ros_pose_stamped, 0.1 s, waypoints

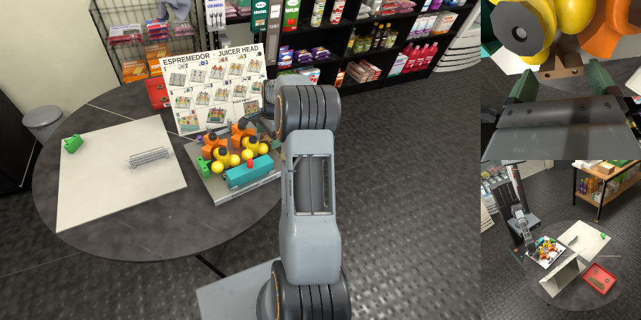R 569 -173 80, 0 0 -100, 99 15 0, 86. Base. Head -20 49. Camera 13 140 665, 62 -23 -75, -34 -94 0
pose: {position: {x: 0.5688, y: -0.1735, z: 0.0802}, orientation: {x: -0.651, y: -0.759, z: 0.000, w: 0.001}}
gripper: {position: 0.0863}
base: {forward: 0.0000, left: 0.0000, turn_left: 0.000}
head: {pan: -0.350, tilt: 0.850}

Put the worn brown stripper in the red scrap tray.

pose: {position: {x: 0.5702, y: -0.1743, z: 0.0725}, orientation: {x: -0.651, y: -0.759, z: 0.000, w: 0.001}}
gripper: {position: 0.0813}
base: {forward: 0.0000, left: 0.0000, turn_left: 0.001}
head: {pan: -0.364, tilt: 0.847}
